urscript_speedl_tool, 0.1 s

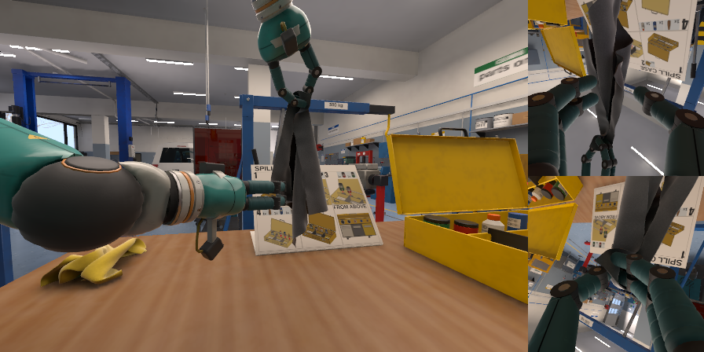R 80 -145 383, 42 66 62, -90 38 20, 0, tips 0 -7 145, 12 2 146, -12 3 147. L 0 45 327, 60 7 80, -80 0 60, 41, tips 0 29 145, 12 -30 146, -12 -28 146. Base. Head 12 3. Camera 1108, 0 5 100, 100 0 0

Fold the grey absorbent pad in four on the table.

speedl(in_tool([0.000, 0.000, 0.000, 0.00, 0.00, 0.00]), a=5) # right
rq_move(255) # right
set_thumb([0.000, 0.000, 0.000]) # right
set_index([0.000, 0.000, 0.000]) # right
set_middle([0.000, 0.000, 0.000]) # right
speedl(in_tool([-0.014, 0.016, 0.091, 0.00, 0.00, 0.00]), a=5) # left
rq_move(171) # left
set_thumb([0.000, 0.000, 0.000]) # left
set_index([0.000, 0.000, 0.000]) # left
set_middle([0.000, -0.004, -0.010]) # left
set_base([0.000, 0.000, 0.00])
set_head([0.00, 0.00])
